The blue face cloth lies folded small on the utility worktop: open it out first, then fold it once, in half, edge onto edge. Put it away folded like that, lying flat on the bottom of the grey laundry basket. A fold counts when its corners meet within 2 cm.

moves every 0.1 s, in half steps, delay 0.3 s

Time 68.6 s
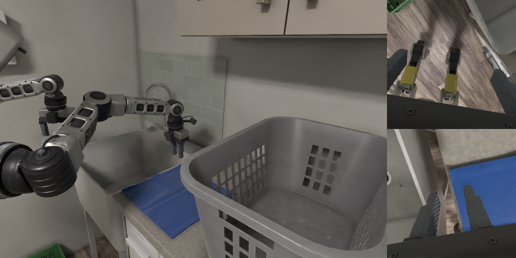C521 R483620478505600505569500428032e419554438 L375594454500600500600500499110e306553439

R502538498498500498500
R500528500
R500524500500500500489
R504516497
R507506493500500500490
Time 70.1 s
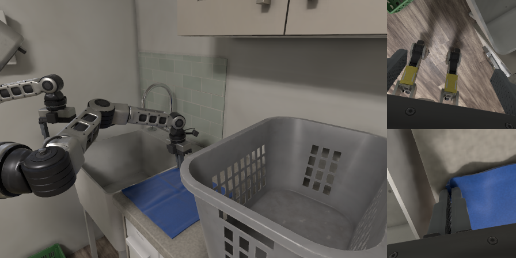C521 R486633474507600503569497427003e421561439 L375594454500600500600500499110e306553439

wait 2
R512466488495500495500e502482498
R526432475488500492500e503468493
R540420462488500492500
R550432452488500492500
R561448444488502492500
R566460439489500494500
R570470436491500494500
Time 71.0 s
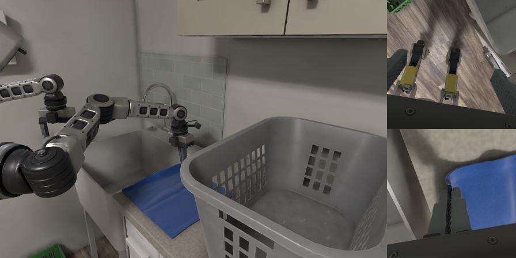C521 R492620468512599496568489428003e423554438 L375594454500600500600500499110e306553439

R569482434491500494500
R571492432491500494500
R571502432491500494500
R571514434491500494500
R570524436489500494500
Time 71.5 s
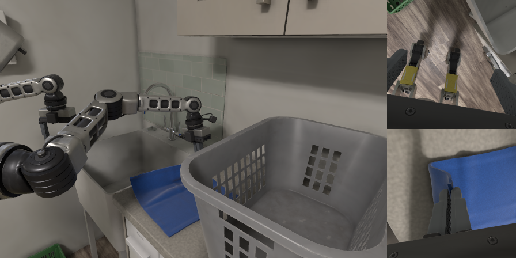C521 R510611451518597487567478429003e434552436 L375594454500600500600500499110e306553439

R564538439488502492500
R557548447488502492500
R542554462490500492500
R530554474493500493504
R517546483493500495500
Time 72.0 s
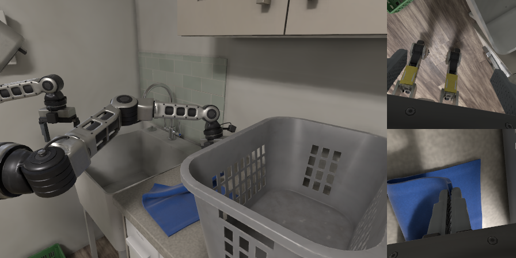C521 R529618434523594477565467431003e446559434 L375594454500600500600500499110e306553439

R514536487495500495509
R508520490497500496500
R505502493498500498509
R504488497500500500500
R500476502
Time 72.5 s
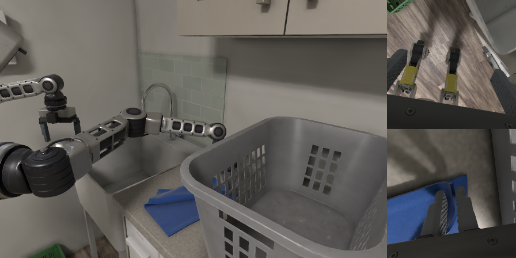C521 R535630428528591471563460434014e450568433 L375594454500600500600500499110e306553439

R488446512
R480424522
R484444515
R495480505
hold
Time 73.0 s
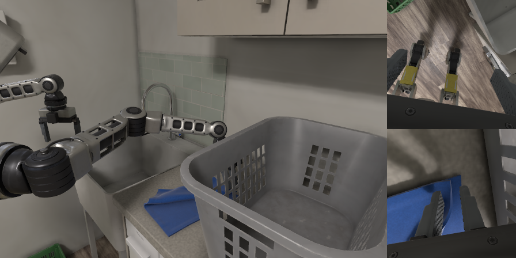C521 R534621429528591471563460434023e447562434 L375594454500600500600500499110e306553439

hold
R465504500507512503500
R433506502513526504503
R420504505515530505500
R419504503514530508500
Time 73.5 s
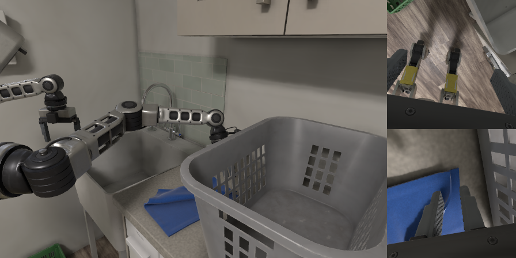C521 R532617431528592471562460433023e445560434 L375594454500600500600500499110e306553439

R421506502514530508500e446474506
R421506502515530505500e444474504
R421504502515530505500
R421506504516530507504
R421506504516530507500
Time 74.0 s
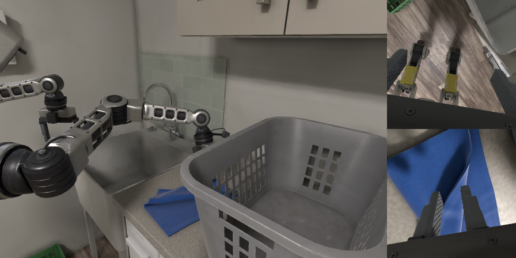C521 R511618431516596478543473414026e430554437 L375594454500600500600500499110e306553439

R421504504514530508505
R421504504514530508500
R421504504515530505500
R421504504515530505500
R427504503513526506500
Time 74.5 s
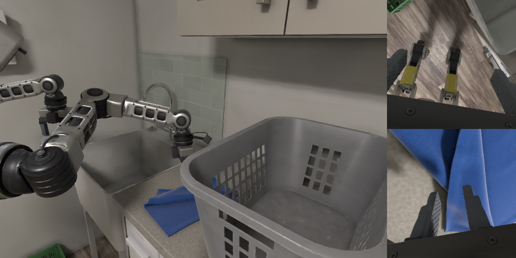C521 R490619432506599489517489402031e414550437 L375594454500600500600500499110e306553439

R456502502507516505500
R486502501503506504500
hold
hold
R499526496494504499500
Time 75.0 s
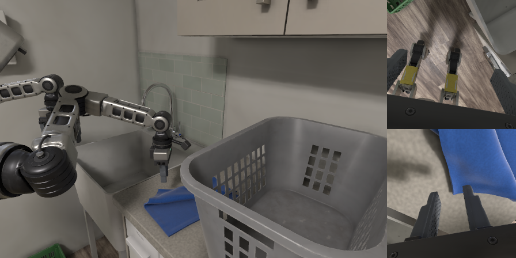C521 R473620433501600500496500400031e403549434 L375594454500600500600500499110e306553439

R499550494488508500500
R501550496490506502500
R502536498496504501500
R500528498
R500522500500500500491
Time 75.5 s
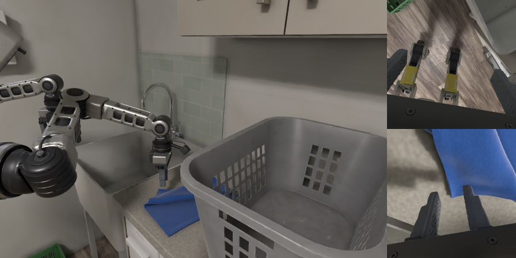C521 R473627432499600494492494400031e404554436 L375594454500600500600500499110e306553439

R499514496
R499504492500500500488
R498500488
R500500490500500500495
R500500490500500500495
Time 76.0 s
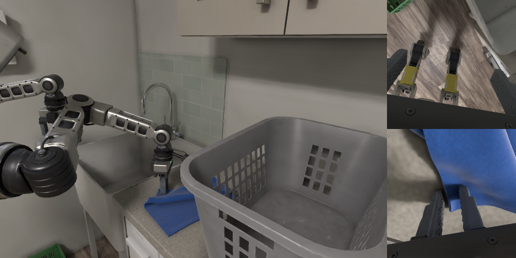C521 R473633431499600493492493401011e405557437 L375594454500600500600500499110e306553439

R500500490e500490498
R499500494
R499502496500500500500
hold
hold
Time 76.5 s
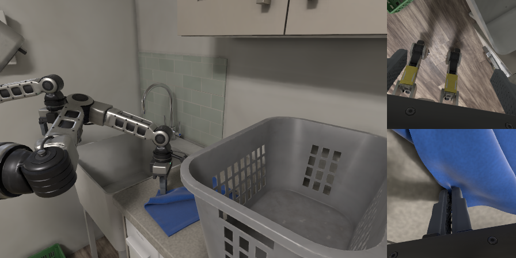C521 R473633429499600494491494401004e405555437 L375594454500600500600500499110e306553439

hold
R504462487496486501500
R507422472490472500500
R512412455488468500500
R517426438488468502500
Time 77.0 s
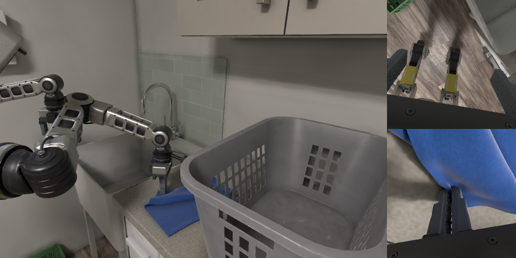C521 R473632428499600493493493401004e405554436 L375594454500600500600500499110e306553439

R522444423488468502500
R525460414488468502500
R526484408486470503500e534474496
R527506405486470501500
R524530412488468500500
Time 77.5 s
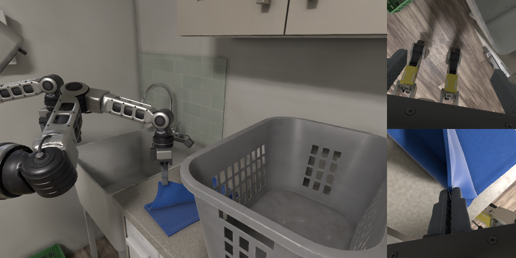C521 R477612412502599483522483404003e407544433 L375594454500600500600500499110e306553439

R522548423488466500500
R516560442488470500500
R511562461490476500496
R508554476492480499500
R505542485494484501511
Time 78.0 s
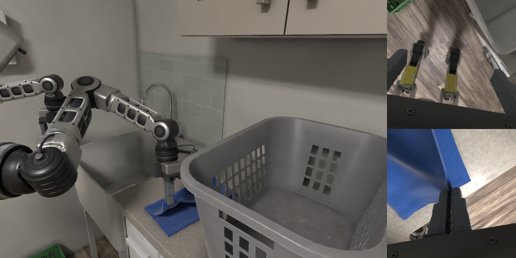C521 R484619390507596474549474417003e419543434 L375594454500600500600500499110e306553439

R506522489496490501500
R506504491498496500508
R505490493
R500476500
R488446514
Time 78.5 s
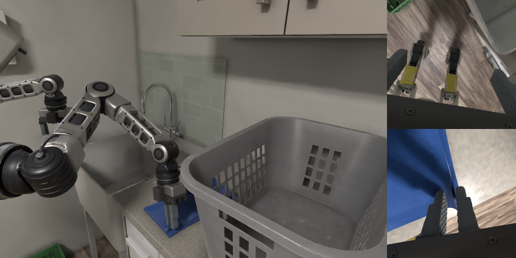C521 R486629384511595469561469427022e425546435 L375594454500600500600500499110e306553439

R479424528
R484444521
R495480507
hold
hold
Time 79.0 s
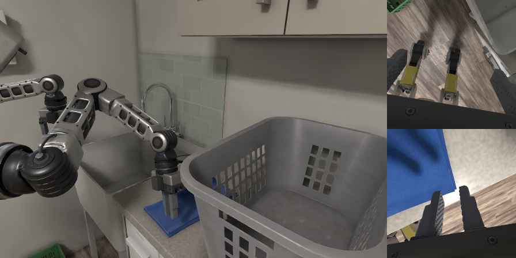C521 R484617387511595469561469427022e415542433 L375594454500600500600500499110e306553439

R515500516500486502500
R532502531501472506503
R541504537499468508500
R541504537499466508500
R539502537499466508500
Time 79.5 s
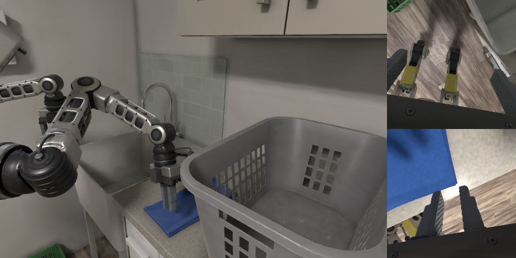C521 R486616390512595470566470431022e417541433 L375594454500600500600500499110e306553439

R539502535501466506500
R539502535501466506500
R539502537499466508500
R539502535499468508500
R539502535501468508503
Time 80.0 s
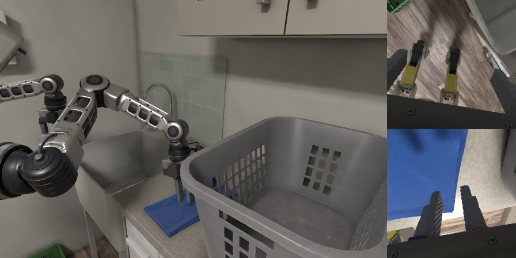C521 R497617399514596474586476455025e425540432 L375594454500600500600500499110e306553439

R539502535501466506500
R539502535499466506500
R539502537499468508500
R539502537501468508500
R539502535501466506500
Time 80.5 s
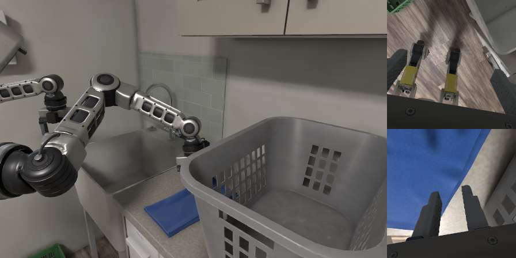C521 R507618409514596478597482485028e433539430 L375594454500600500600500499110e306553439

R537502536501466506500
R539502535499466508500
R539502535499466508503
R539504535499468508500
R537502538501468506500
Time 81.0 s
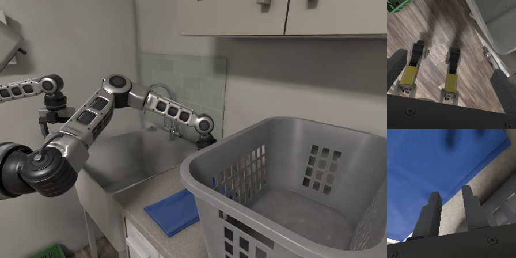C521 R518618419513597482598489516028e444540428 L375594454500600500600500499110e306553439

R539502535501466506500
R539502535501466508500
R539504535499468508500
R535504534501470506500
R522502520501480504500
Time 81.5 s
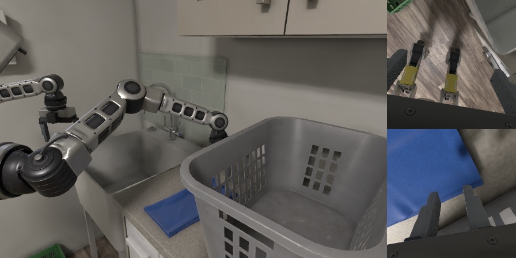C521 R528619429511598486589496545031e455544424 L375594454500600500600500499110e306553439

R507500507
hold
hold
R499524496501496496500
R499548492502494491500
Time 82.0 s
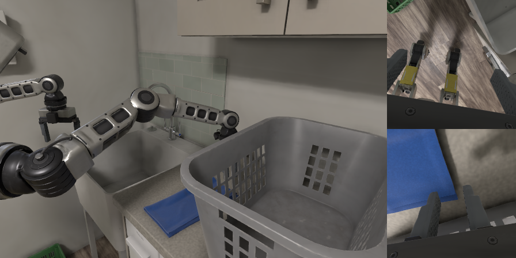C521 R534619434509599487579500561031e462548422 L375594454500600500600500499110e306553439

R499550494501496494500
R500536498
R500528498
R498524500502500500489
R496514499
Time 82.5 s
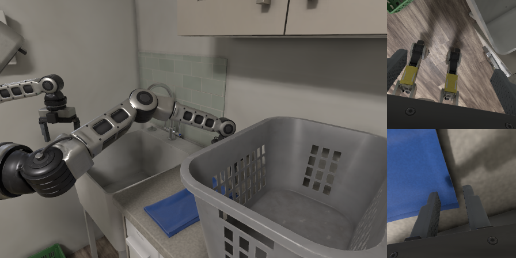C521 R534628433514598489578497563031e460551424 L375594454500600500600500499110e306553439

R495504495500500500490
R493502493
R493502493500500500495
R491502494500500500495
R493502493
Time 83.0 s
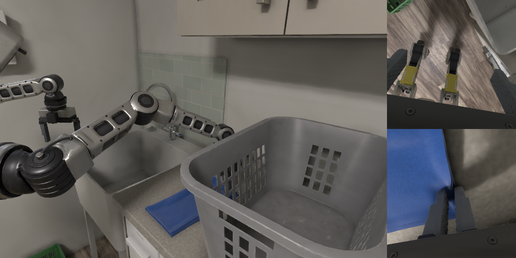C521 R533632433514598489578496563011e460551424 L375594454500600500600500499110e306553439

R495502495
hold
hold
hold
R504486497492500499500
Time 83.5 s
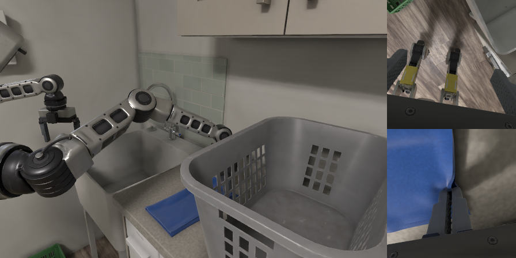C521 R531632431514598489577496563004e458549425 L375594454500600500600500499110e306553439

R507472493486500499500
R513476483488500500500
R518490476496500501496
R515508483
R509518494500500500509
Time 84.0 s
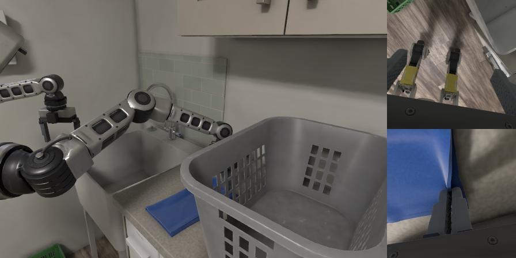C521 R533627430514597482577500563004e458550425 L375594454500600500600500499110e306553439

R505514503
R505504505500500500518
R507498505
R503492506500502500515
R487468506502502502500
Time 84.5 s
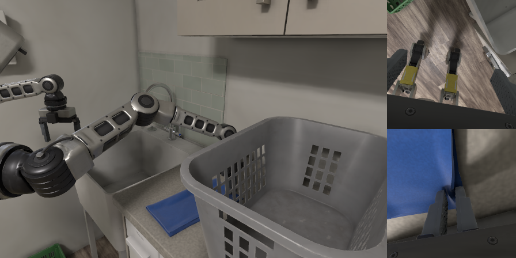C521 R535630428514597482577500563021e461552424 L375594454500600500600500499110e306553439

R465446510505500503522
R438450516507498507500
R424466520510500508500
R448484514507500507500
R481496506
